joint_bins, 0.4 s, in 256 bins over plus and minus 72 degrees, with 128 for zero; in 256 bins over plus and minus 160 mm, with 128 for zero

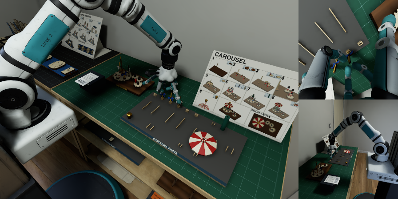R joints 20 42 90 5 50 -23, 616 -189 74, 0 7 -100, 100 -2 0, 20, tips 0 -18 132, 109 -35 133, 10 14 133, -11 14 133, -113 -37 129. Torso joints 684. Base. Camera -31 -570 644, 61 45 -65, 60 -80 1

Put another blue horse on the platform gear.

128 131 128 128 125 128 32 128 128 128 128 128 128 128 128 128 128 128 128 128 128 128 128 128 128 128
